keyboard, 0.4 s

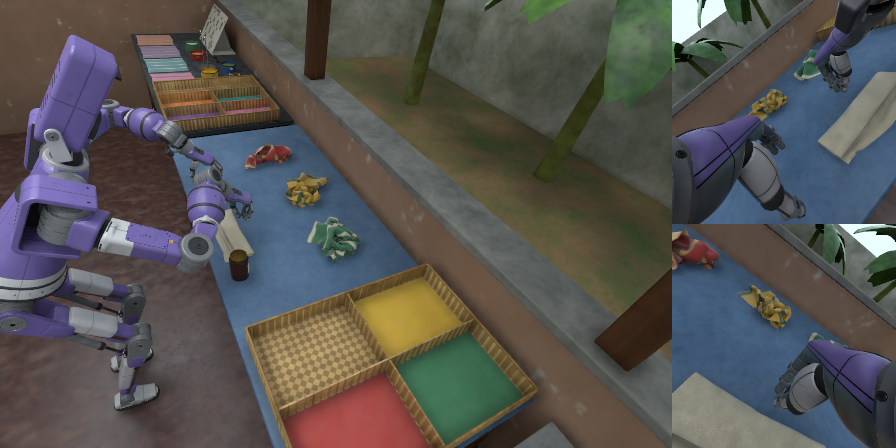R -259 942 1082, 0 100 0, 89 0 46, 0, tips 15 38 125, 21 53 126, 4 53 126, -13 54 122. L -426 902 1237, 0 100 0, -98 0 -21, 77, tips 15 -1 124, 20 -93 125, 4 -93 125, -13 -93 122. Base. Camera 1025, 7 66 75, 99 -11 0

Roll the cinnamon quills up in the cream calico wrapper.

R> a29 f5 s15 i1 q1 l1 z13 thumb 0 -3 0 index 0 3 -1 middle 0 3 -1 ring 0 5 0
